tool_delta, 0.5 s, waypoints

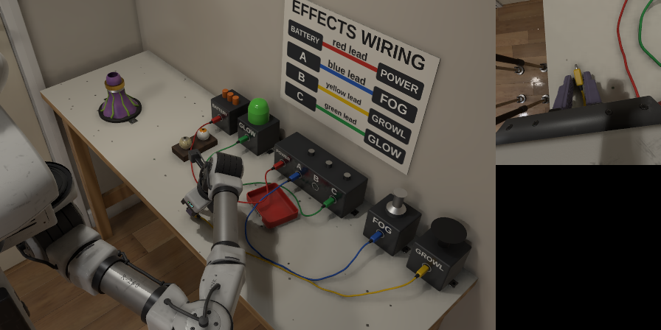R -135 892 841, -38 87 33, 66 0 75, 20. Base. Camera 923, 0 67 75, 100 1 0

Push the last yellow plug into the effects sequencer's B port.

R494500510500500499480 B500500500
